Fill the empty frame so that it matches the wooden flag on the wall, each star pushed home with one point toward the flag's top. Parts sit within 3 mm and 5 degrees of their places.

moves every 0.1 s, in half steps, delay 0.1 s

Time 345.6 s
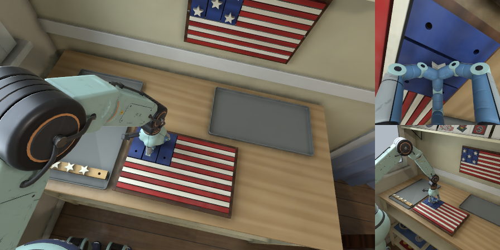C562 R486693329501600502526498596000t500494626i509504626m493504626e455563284

R498514499
R498504499
R498498499
R498494499t500503499i493497496m507496496
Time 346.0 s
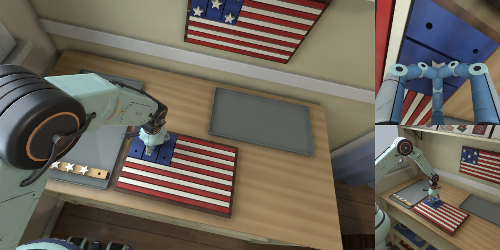C562 R486692329500600501526499596000t500494629i508503630m493504630e455562283

R498494499t500504498i492497495m508495495
Rt500501503i498500503m502499503
hold
Rt500503502i497499502m503498502
Rt500501499i498499498m502498498
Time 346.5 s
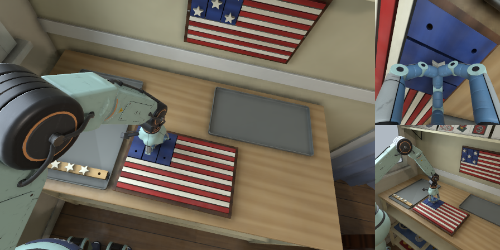C562 R486691329500600501526499596000t500493633i508504633m494504634e454561283

Rt500505496i493496494m507495494
R501502498t500503497i495497495m505496495
Rt500495499i502502498m497501498
R500500500t500486500i510506499m488506499
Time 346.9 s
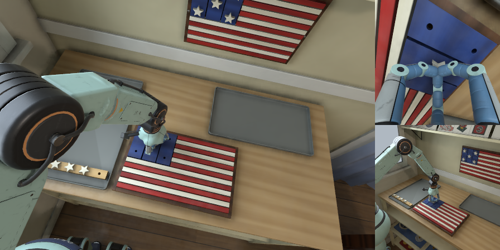C562 R486691329500600501526499596000t500493633i508504633m494504633e454561283

R500500500t500483502i513508500m486508500
Rt500488501
hold
Rt500499499
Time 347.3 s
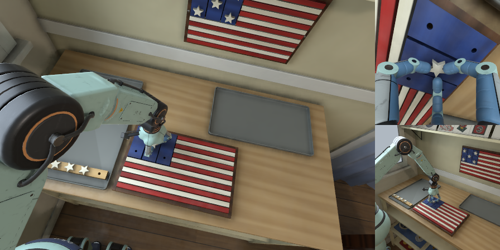C562 R486691329500600501526499596029t500477634i519511632m481511633e454561283

hold
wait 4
R497494498t500499500m499500500
R489486495
R475482488500502500500
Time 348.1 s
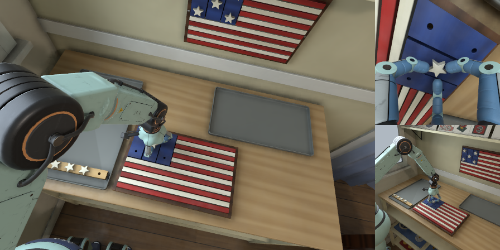C562 R485690329500600501526499596032t500476633i521512632m479512633e454560282

R459482482500506500500
R440490474500508500500
R427498468499510502500
R421502467499512502500
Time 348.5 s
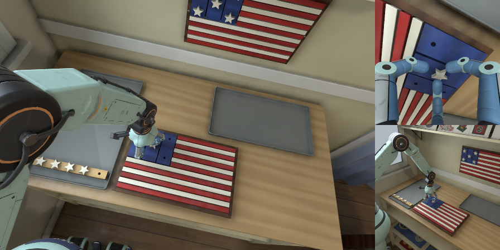C562 R477687325501600501530499595032t500475633i521512632m479512633e449555280

R420504465500512500500
R420504465500510500500
R419502467499510502500
R420502468499512502500
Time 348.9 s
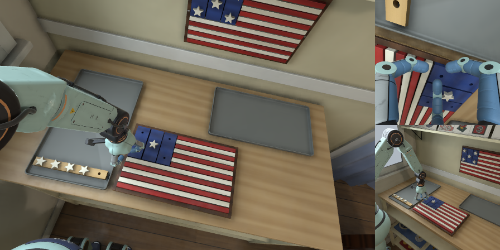C562 R459688318501600501538499592032t500475633i521512632m479512633e440549278

R421500467499512502500
R420500465499510502500
R424502470499510502500
R431510473499508502500
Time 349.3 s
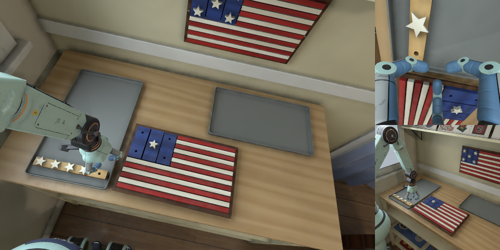C562 R439688309501600500547499588032t500475633i521512632m479512633e429545276

R443516477499506502500
R463518483
R479516488
R492510494
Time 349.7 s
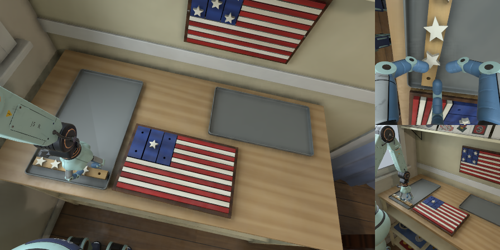C562 R429691305500600500550500587032t500475633i521512632m479512633e425546278

R498504499500500500500
hold
hold
R498506496
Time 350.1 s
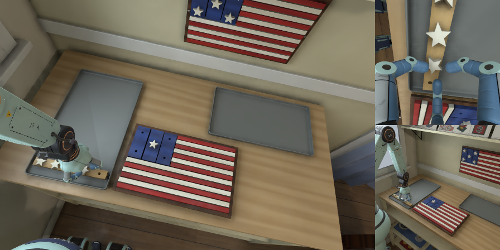C562 R428692304500600500550500587032t500475633i521512632m479512633e424546279

R496510492
R494514494
R498514499
R500512500
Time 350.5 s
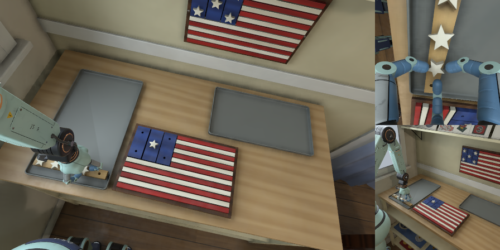C562 R427694303500600500550500587032t500475633i521512632m479512633e424548281

R501510498
R501506498
hold
hold
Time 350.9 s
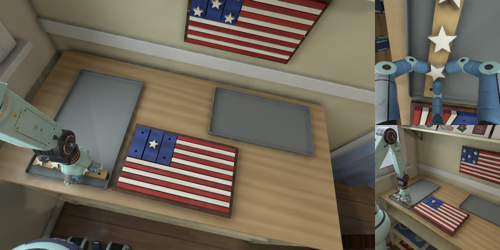C562 R428696303500600500550500587032t500475633i521512632m479512633e425549282

R499500502
R498498503
hold
hold
hold
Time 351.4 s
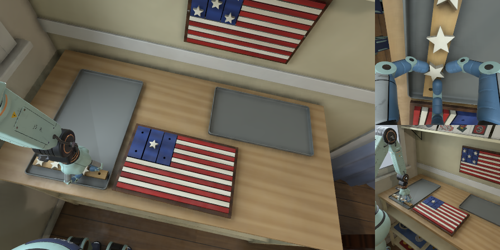C562 R427696304500600500550500587032t500475633i521512632m479512633e424549282

Rt500505500i496498500m505498500
hold
Rt500505500i496498500m505498500
Rt500499500i496498500m504497500
Ri500499500m504497500
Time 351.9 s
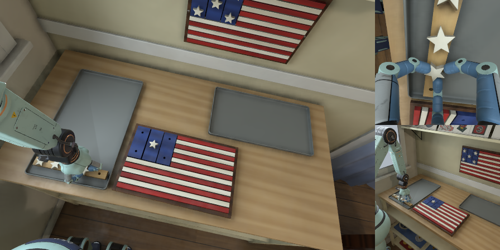C562 R427696304500600500550500587023t500479633i517510633m484510633e424549282

Ri501500500m504497500
Rm505497500
Rt500502499i499499499m501499499
Rt500504498i496498498m502498497
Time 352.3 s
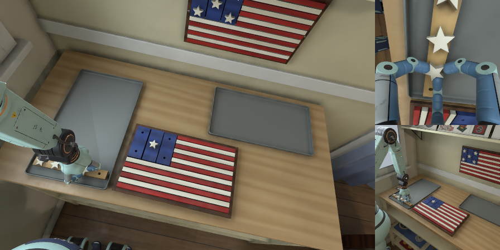C562 R427696304500600500550500587021t500478633i517510633m488507633e424549282

Rt500505497i494497497m503498496
Rt500505498
R500498500i498498499m503496498
R500496500t500504499
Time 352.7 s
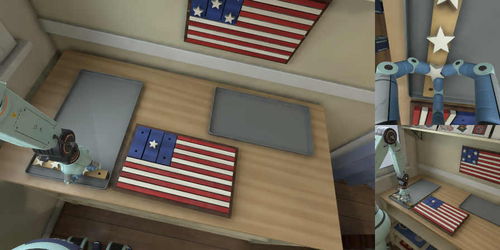C562 R427696304500600500550500587018t500479632i513509631m489508632e424549282

R502494501
R500490500
R500488500
R500486500t500504498i500498500m501495498
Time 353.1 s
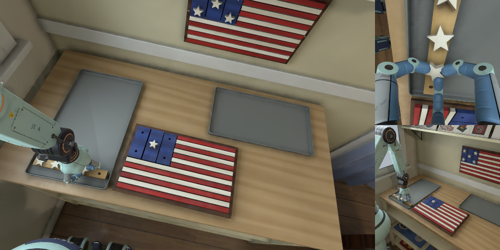C562 R427694304500600500550500587017t500479633i513508631m489508632e424547280

R500484500
R500482500
R500486500
hold
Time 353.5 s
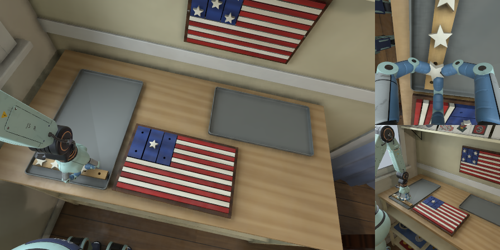C562 R427690304500600500550500587017t500479633i513508631m489508632e424545277

hold
hold
R504492501
R511486502
R519482508
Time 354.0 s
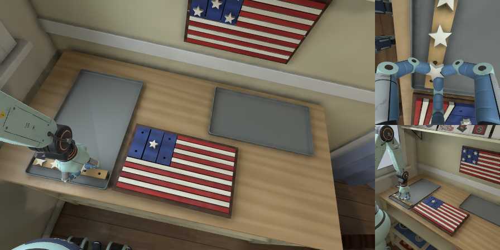C562 R428689304500600500550500587017t500479633i513508631m489508632e424544275

R529484514500496500500
R543490519499494502500t500505497i501497500m500495498
R554496524499492502500
R562498527500492500500
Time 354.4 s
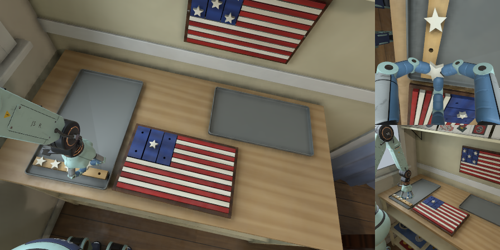C562 R436686307499600500547501588017t500479633i513508631m489508632e429544274

R566500530500492500500
R570502532498492499500
R571502533498490499500
R571500533500490500500
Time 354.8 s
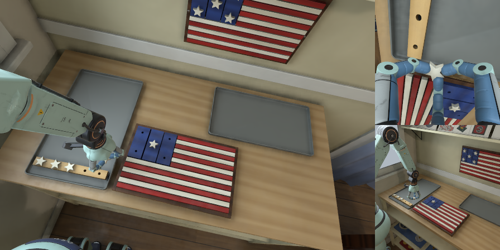C562 R449686313499600499542501591018t500479633i513508632m489508632e435546276

R570498532500492500500
R567498533500492500500
R567498533500490500500
R568498531498492499500
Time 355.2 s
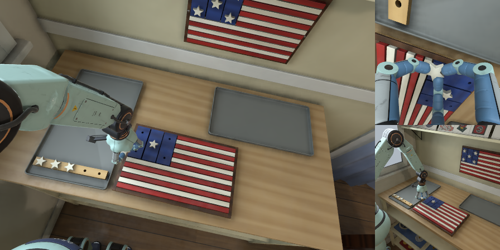C562 R464686320498600499536502593018t500479633i513508632m489508632e443551278

R568500531498492499500
R568504531500492500500
R568506528500492500500
R568504528500490500500
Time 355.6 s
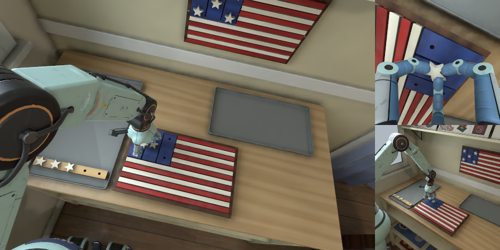C562 R481686328498600497529503596018t500479633i513508632m489508632e452559282

R566502530500490500500
R560504528500492500500
R554506527500492500500
R546510521
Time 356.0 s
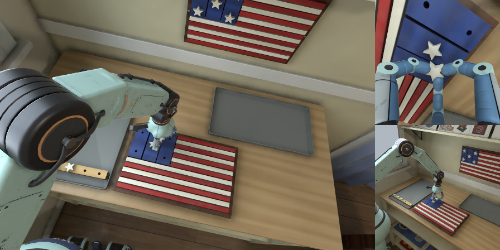C562 R493687334497600497523504597018t500479633i513508632m489508632e458565284

R533514515500498500500
R521514509
R509510504
R503506502501500498500
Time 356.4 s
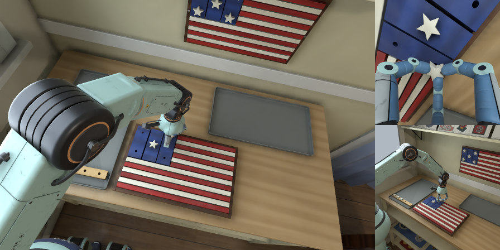C562 R501690337497600496520504598018t500479633i513508632m489508632e463572286

hold
hold
hold
R499500497502500501500
R499502497502498504500
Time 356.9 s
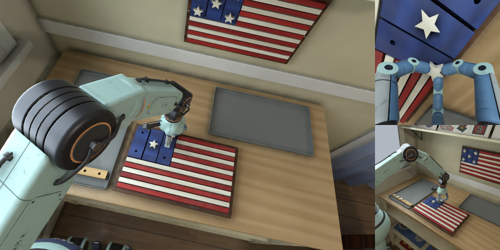C562 R502690337497600497520504598018t500479633i513508632m489508632e463572286

hold
hold
hold
R498502499
hold
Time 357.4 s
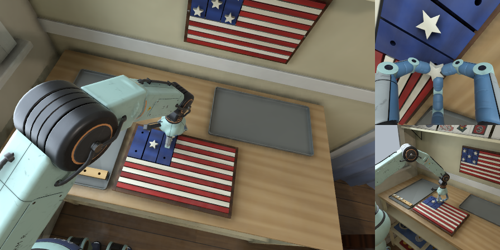C562 R501690337496600498519503598018t500479633i513508632m489508632e463572286

R499504497
R501506498
R500506500
R500508500
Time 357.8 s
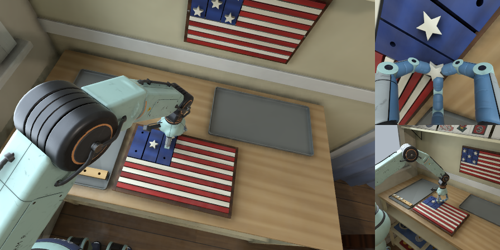C562 R501691337496600498519503598018t500479633i514508632m489508632e463572286

hold
hold
hold
R500504500500502500500
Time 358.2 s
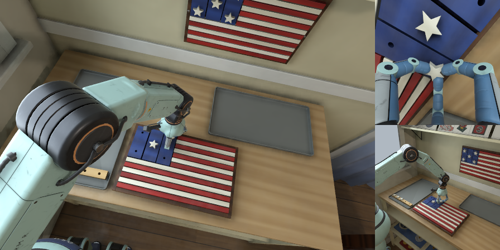C562 R501692337496600498519503598018t500479633i514508632m489508632e463573286

R500508500
R500508500
R502506501
R502504501
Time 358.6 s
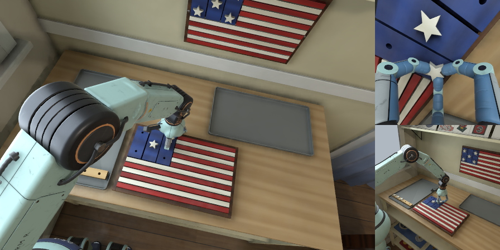C562 R501694337496600498520503598018t500479633i514508632m489508632e464574287

R501502498
hold
hold
Rt500504498i500498499m500497500
Rt500501499i500499500m500499500
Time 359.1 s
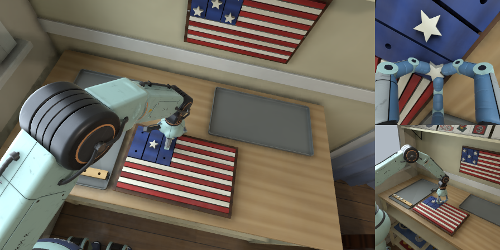C562 R501694337496600498520503598018t500479633i514508632m489508631e464574287

R502502501t500499500i501501500m499500500
Rt500496500i503502500m497501500
Rt500495500i505503500m495503500
R500500500t500495500i506503501m490505501
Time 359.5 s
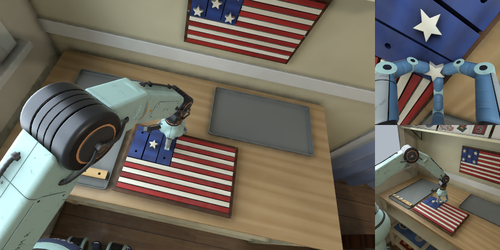C562 R502694337496600498520503598023t500475632i516510632m487509631e464574287

Rm489505501
Rt500499500m490504501
Rt500503500m493502501
Rm495501502
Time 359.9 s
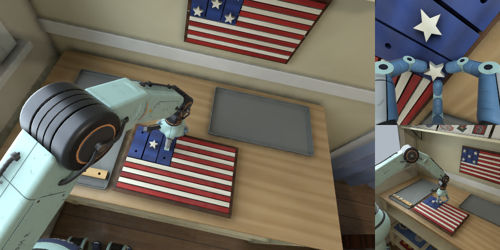C562 R501694337496600498520503598035t500473632i520512633m477513631e464574287

hold
Rm498500502
Rm499500502
hold
R501500498m500500502
R499494497501500498500m500500502
R498488499502500497500m501499502
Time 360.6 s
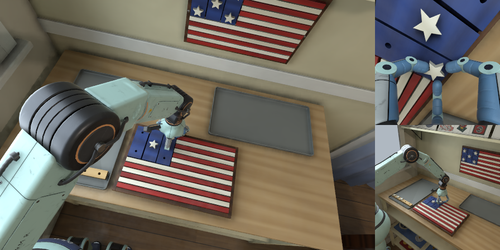C562 R502694337496600498520503598033t500476632i520512633m477513633e464574287

R498486496503500495500m502499500
R497488493503500495500m502499499
R499492494
Rm501500499
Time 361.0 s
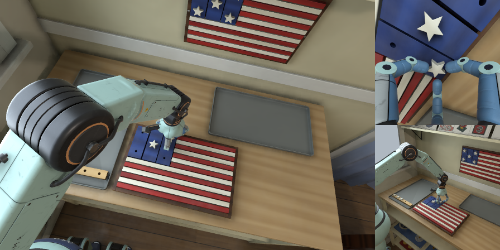C562 R501691336499600500520500598032t500476632i520512633m478512634e462569285

hold
hold
R501500503t500505500i496498500m505497500
R499502504499500497500
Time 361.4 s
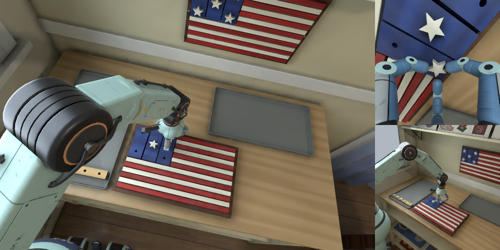C562 R501691336499600500520500598030t500477632i520511633m480512633e462570285

R501502503i495498500m505497500
R500502500500500500500t500503500i496497500m505497500
R500504500t500503500i496497500m505497500
R500508500t500503500i496497500m505497500
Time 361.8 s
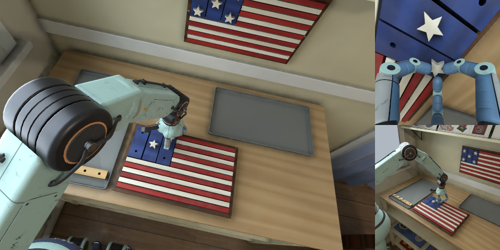C562 R501691336500600500520500598018t500482633i515508633m486508633e462570285

R500510500t500504500i495498500m505497500
R499514497t500504500i496498500m504498500
R501518498t500504501i496498501m504498501
R500524500t500503501i501501501m500500501
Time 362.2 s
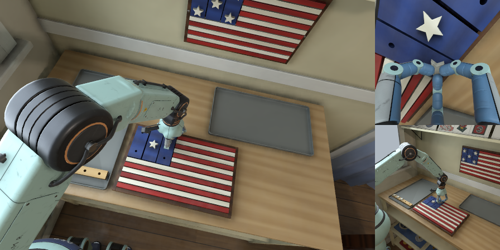C562 R501692336500600500520500598007t500487631i509505631m491505632e462570286

R498528499t500503501
R498532499t500502502
R498536499m498501502
R498540499t500501503m497501503
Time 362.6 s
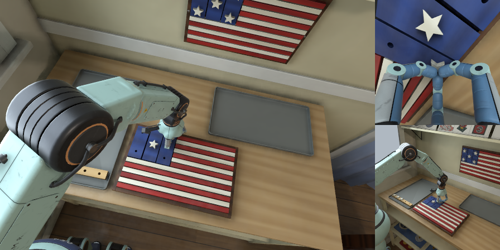C562 R502692336501600501520499598003t500491629i510505629m492505629e462571286

R498544499i503502504
R498548499t500500504i504503504m496502504
hold
Rt500495505i502502504m498501504
